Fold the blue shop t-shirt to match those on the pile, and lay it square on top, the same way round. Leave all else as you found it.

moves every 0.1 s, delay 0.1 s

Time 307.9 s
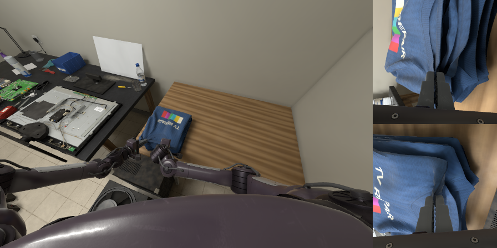C554 R472676335500582558480557420003e554618273 L437678345542552575486585449002e383578261 E495554

R499506491508500498500e489497503 L500504494
R500507492508500497500e488497502 L500505494
R500508493508500498500e488499500 L500505494500500501500
R501508494507500498500e488501496 L500504495
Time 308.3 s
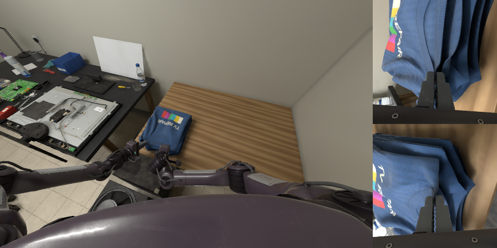C554 R471679331503572569483569429003e550617275 L437680343542552575486585449002e383580261 E495554

R501507495506500499500e488502493 L500503496
R501505496505500499500e490502493 L500503496
R501502496
hold
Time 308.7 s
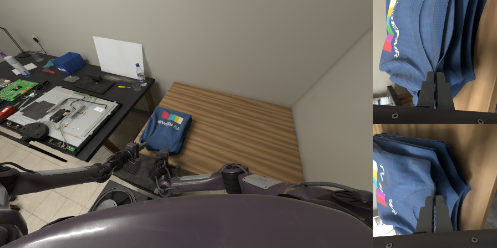C554 R471682329504565576485575436003e546617273 L437682341542552575486585449002e383581260 E495554

hold
R501500499
R501499499500500500524 L500500498500500500524
R501497499 L501498499
R501495500 L501496500
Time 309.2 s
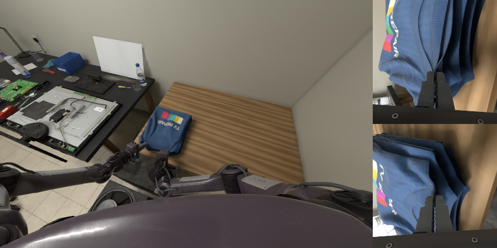C554 R471682329504565576485576436003e545617273 L436682341542551575486585449003e383581260 E495554

R501494501 L501494500
R502494501 L502492501
R502496501 L502494501
R501497499 L501496500
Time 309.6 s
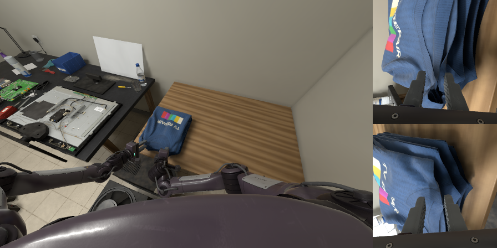C554 R471680329504565576485576436027e546617274 L437680342542552575486585449027e383579260 E495554

R499496494 L499496494
R498494488 L497496488e496494496
R498491485 L495495483e495493495
R499488484 L495492483
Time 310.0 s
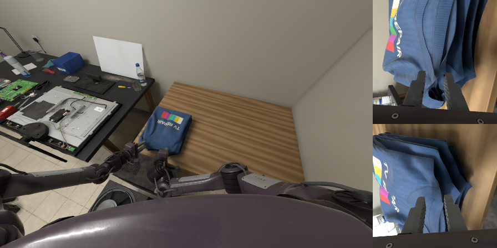C554 R471679327504565576485576436027e545617274 L436679339542552575486585449027e381578258 E495554

R502484486 L496490484
R505480488e497488520 L497488487
R508480490e497481529 L498488491
R510483493e495478529 L499488494
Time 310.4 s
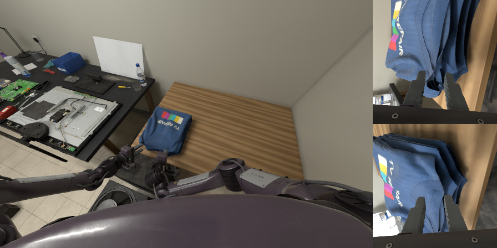C554 R471673322504565576485576436027e544614280 L434675333542552575486585449027e378574254 E495554

R507489496
L501497499
hold
hold
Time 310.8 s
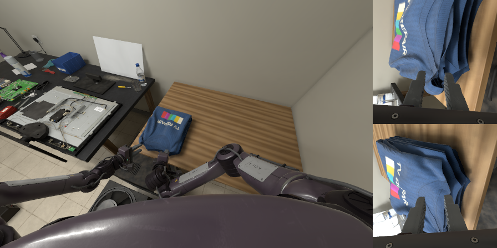C554 R474668320504565576485576436027e543607288 L433672331542552575486585449027e377572252 E495554

R504495498500499500540 L500494497500500500540
R507490497499498500540 L498490496499500500540
R509487496498498500540 L497487495499500500540
R510486496498497500540e516487517 L497485495499500500540
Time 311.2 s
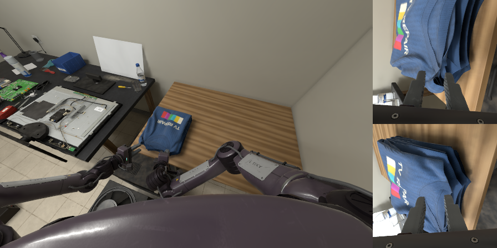C554 R475666319503565576486575436027e544605291 L432670331542552574486585449027e376570250 E495554

R512485496498496501540e521487516 L496483494499500501540
R514484495497497501540e522488514 L496483494499500501540
R515484494497497501540e524489511 L496482494499500500540
R517483495497496501540e528491508 L496481495499500500540
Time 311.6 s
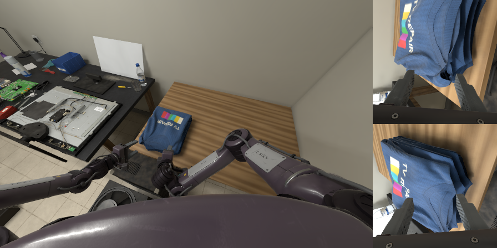C554 R480660318499568573488572432068e551598299 L430664328541554574485584447065e373564244 E495554

R519484495497495500528e532493505 L495481495499500500539
R520485495497494500500e537497500 L495481496499500500500
R522486495496493500500e542501494 L496482496498499501500
R524486495496493500500e544505487 L496482497498498501500
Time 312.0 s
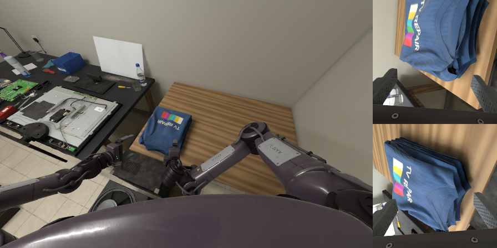C554 R487654316493572569493569428110e565594302 L427656327541555573486583446110e371559237 E495554

R524486495496493500500 L496483497498498500500
R524487495496493500500 L496484497498499500500
R524489495497494501500 L496486498498499501500
R524491496497494501500 L496486498
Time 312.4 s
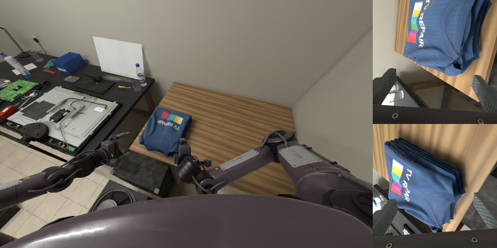C554 R497648314486576563502564423110e584597293 L425649326539558572486581443110e370555229 E495554

R522492497498495500500 L497488498499499500500
R521493498498496499500 L498490499499499500500
R518494499498496500500e517518431 L498492500499499500500
R518496498499496500500e510515429 L498493500499499500500
